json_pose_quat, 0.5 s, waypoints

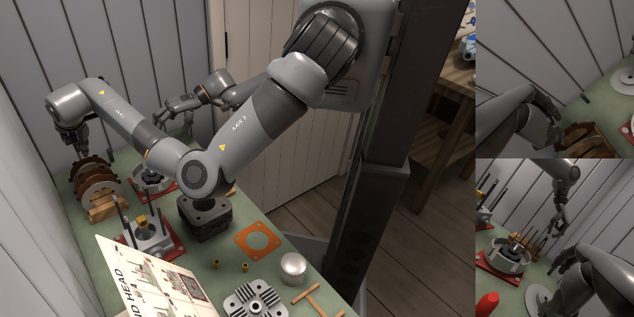R 505 -8 89, 39 31 -87, 68 54 50, 64, tips 17 6 124, 27 86 125, 6 87 125, -13 40 67. L 665 191 146, 5 5 -100, -75 66 0, 12, tips 17 -33 123, 25 -61 124, 6 -61 124, -13 -40 67. Base. Camera 69 783 743, 20 -72 -66, -97 -25 -2
{"right": {"position": [0.505, -0.008, 0.089], "rotation": [0.110, 0.419, 0.871, 0.232], "gripper": 0.064, "thumb": [0.017, 0.006, 0.124], "index": [0.027, 0.086, 0.125], "middle": [0.006, 0.087, 0.125], "ring": [-0.013, 0.040, 0.067]}, "left": {"position": [0.665, 0.191, 0.146], "rotation": [0.032, -0.410, 0.911, 0.013], "gripper": 0.012, "thumb": [0.017, -0.033, 0.123], "index": [0.025, -0.061, 0.124], "middle": [0.006, -0.061, 0.124], "ring": [-0.013, -0.040, 0.067]}, "base": [0.000, 0.000, 0.000]}

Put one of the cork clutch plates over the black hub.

{"right": {"index": [0.027, 0.087, 0.125], "ring": [-0.013, 0.041, 0.066]}, "left": {"position": [0.641, 0.171, 0.126], "rotation": [0.231, -0.398, 0.882, 0.100], "index": [0.025, -0.062, 0.125]}}
